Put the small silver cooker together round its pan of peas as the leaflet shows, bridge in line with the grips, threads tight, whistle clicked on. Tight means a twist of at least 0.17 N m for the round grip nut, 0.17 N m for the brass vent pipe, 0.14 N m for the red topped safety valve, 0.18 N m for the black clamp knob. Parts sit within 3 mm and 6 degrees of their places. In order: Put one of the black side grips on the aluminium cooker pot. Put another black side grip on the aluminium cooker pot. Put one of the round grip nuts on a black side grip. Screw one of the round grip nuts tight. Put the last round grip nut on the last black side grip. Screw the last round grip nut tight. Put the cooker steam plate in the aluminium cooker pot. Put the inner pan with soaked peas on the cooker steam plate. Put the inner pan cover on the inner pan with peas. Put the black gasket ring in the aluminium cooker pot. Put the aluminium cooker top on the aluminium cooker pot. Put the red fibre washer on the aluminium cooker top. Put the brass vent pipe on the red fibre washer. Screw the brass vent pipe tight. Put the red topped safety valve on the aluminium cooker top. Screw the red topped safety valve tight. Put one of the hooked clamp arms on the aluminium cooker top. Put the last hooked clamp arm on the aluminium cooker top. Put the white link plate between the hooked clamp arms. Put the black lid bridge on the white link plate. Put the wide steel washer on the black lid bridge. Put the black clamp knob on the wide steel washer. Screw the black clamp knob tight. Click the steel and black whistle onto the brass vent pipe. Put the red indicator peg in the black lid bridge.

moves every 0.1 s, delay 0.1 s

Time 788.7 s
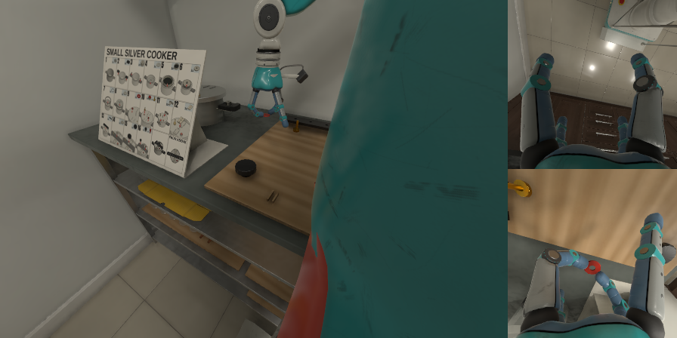C537 R508542376501600500415501447019t500483611i587500616m500515611r420500620e565450359 L413531195500600499586501550126t500573623i573500623m500427623r427500623e405463124 E440538

R513471533500513500500
R512470534500513500500
R512471533500513500500
R509476527500511500500
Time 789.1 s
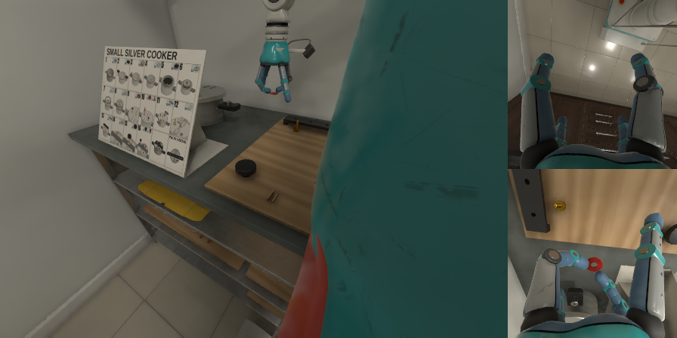C537 R513530391501600499406501465014t500485610i587500616m500512609r420500620e570447357 L413531195500600499586501550126t500573623i573500623m500427623r427500623e405463124 E440538

R507483519500508500500t500502500r501500500
R500499499500500500500t500501502i509500492m500500503r483500489
R498505492t500502502m500499503
Rt500503502m500498503
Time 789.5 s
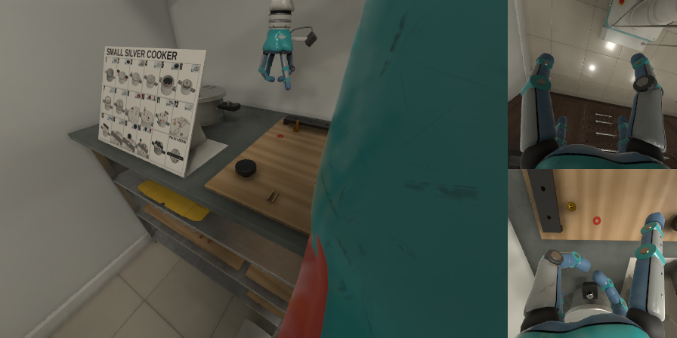C537 R515527395501600499404501471010t500487610i589500614m500510609r413500616e570447356 L413531195500600499586501550126t500573623i573500623m500427623r427500623e405463124 E440538

Rt500504501m500496501
Rt500505500m500495500
Rt500505500m500495500
Rt500499504i503500498m500501504r501500502
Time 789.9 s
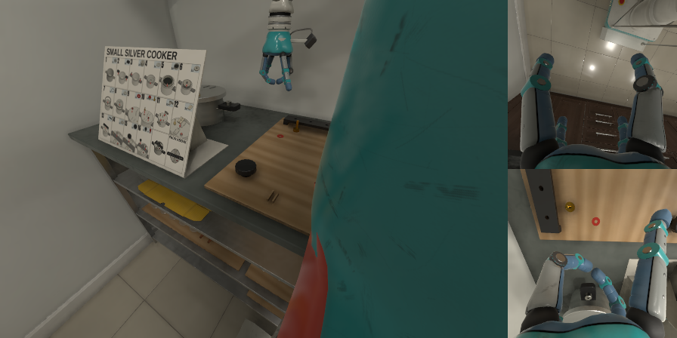C537 R515527395501600499404501471002t500492611i592500612m500506611r404500609e570447356 L413531195500600499586501550126t500573623i573500623m500427623r427500623e405463124 E440538

Rt500484511i496500502m500516510r508500506
Rt500462515i487500508m500546515r516500511
Rt500442509i482500511m500558510r520500513
Rt500457503i485500508m500547503r514500507
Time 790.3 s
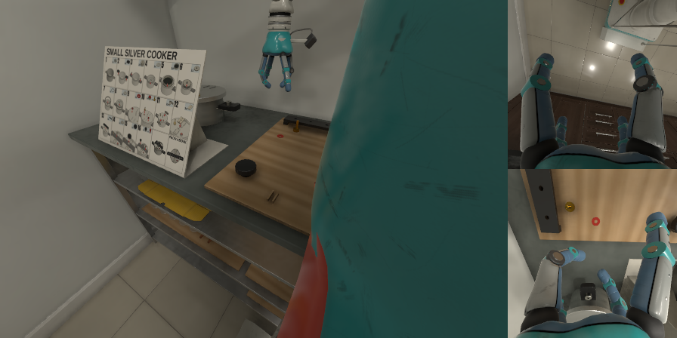C537 R515527395501600499404501471048t500469625i585500616m500530625r416500618e570447356 L413531195500600499586501550126t500573623i573500623m500427623r427500623e405463124 E440538

Rt500470496i490500505m500529496r507500503
Rt500487496m500516496r501500499
Rr498500498
Rt500499499i497500500m500502498r499500497
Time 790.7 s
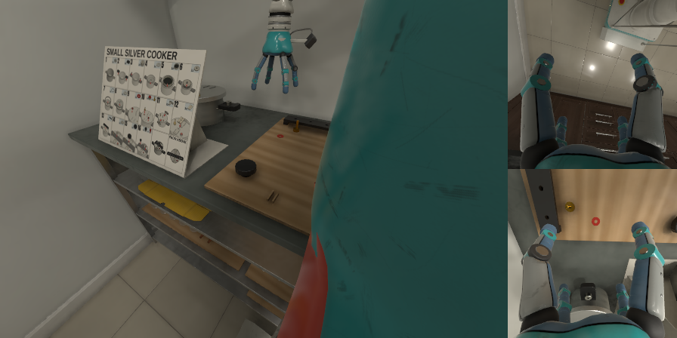C537 R515527395501600499404501471126t500429624i573500623m500570624r430500626e570447356 L413531195500600499586501550126t500573623i573500623m500427623r427500623e405463124 E440538

R502503498500502500500t500513499i489500500m500490499r507500497
R504509496500505500500t500513500i488500500m500489500r510500498
R506515494500509500500t500511500i489500500m500489500r507500498
R507521492500513500500t500507500i489500500m500489500r509500499
